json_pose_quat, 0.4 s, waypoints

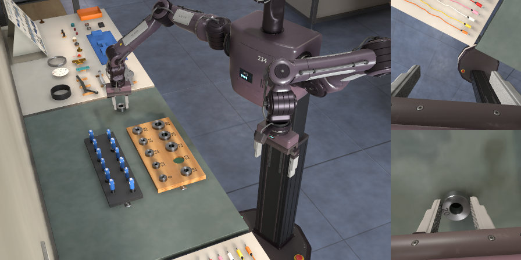R 254 -679 9, 0 0 -100, 82 -57 0, 44. L 429 320 400, 0 0 -100, 0 -100 0, 110. Base. Camera 1320 921 1350, -55 -56 -62, -71 70 -1
{"right": {"position": [0.254, -0.679, 0.009], "rotation": [0.001, -0.886, -0.463, 0.002], "gripper": 0.044}, "left": {"position": [0.429, 0.320, 0.400], "rotation": [0.001, -1.000, 0.000, 0.001], "gripper": 0.110}, "base": [0.000, 0.000, 0.000]}

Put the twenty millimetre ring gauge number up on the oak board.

{"right": {"position": [0.263, -0.616, 0.047], "rotation": [0.005, -0.886, -0.463, -0.010], "gripper": 0.034}, "left": {"position": [0.428, 0.321, 0.401], "rotation": [0.000, -1.000, 0.000, 0.001]}}
